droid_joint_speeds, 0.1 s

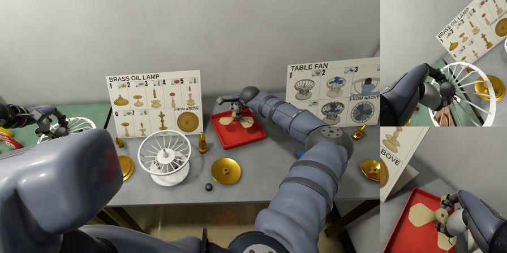R joints 85 39 -102 71 -111 43 -142, 702 -251 108, -1 0 -100, 99 11 -1, 32, tips 15 23 124, 24 69 125, 6 71 125, -10 43 56, -22 42 50. L joints 6 110 -4 126 83 -51 44, 451 370 287, 0 0 -100, -100 0 0, 32, tips 16 -21 124, 24 -68 125, 7 -67 125, -10 -43 56, -22 -42 51. Torso joints 674. Camera 28 -159 820, 64 12 -76, 8 -99 -8

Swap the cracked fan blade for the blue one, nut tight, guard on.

[-0.06, -0.06, -0.01, -0.14, 0.00, -0.04, 0.00, 0.82, 0.000, 0.000, 0.000, 0.000, 0.000, 0.000, 0.000, 0.000, 0.000, 0.000, 0.000, 0.000, 0.000, 0.000, 0.000, -0.01, -0.01, 0.00, -0.01, 0.00, 0.00, -0.01, 0.82, 0.000, 0.000, 0.000, 0.000, 0.000, 0.000, 0.000, 0.000, 0.000, 0.000, 0.000, 0.000, 0.000, 0.000, 0.000, 0.000]
